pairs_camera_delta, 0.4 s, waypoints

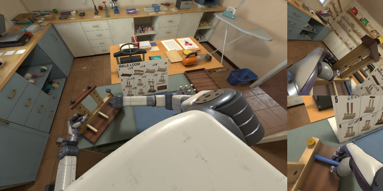R -223 76 791, -58 49 65, 46 -46 76, 21, tips 15 29 124, 22 65 125, 4 65 125, -13 61 122, -28 64 110. L -401 127 654, 49 -67 57, 87 41 -27, 16, tips 16 -30 124, 20 -61 126, 5 -62 125, -12 -62 121, -27 -59 108. Base. Camera 1610, 0 -57 -82

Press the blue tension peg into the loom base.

R: position x=+4 y=+2 z=+0 rotation rx=-0.1 ry=+0.1 rz=+0.0 grip=+5 thumb thumb_x=+0 thumb_y=-2 thumb_z=+0 index index_x=+0 index_y=+2 index_z=+0 middle middle_x=+0 middle_y=+3 middle_z=+0 ring ring_x=+0 ring_y=+7 ring_z=+0 little little_x=+1 little_y=+6 little_z=+0 | L: position x=+0 y=+5 z=+7 rotation rx=-0.1 ry=+0.5 rz=-0.5 grip=-15 thumb thumb_x=-3 thumb_y=-29 thumb_z=-11 index index_x=-1 index_y=+21 index_z=-9 middle middle_x=+0 middle_y=+6 middle_z=-2 ring ring_x=+1 ring_y=+5 ring_z=-2 little little_x=+0 little_y=+0 little_z=+0 | base forward=+0 left=+0 turn_left=+0.0
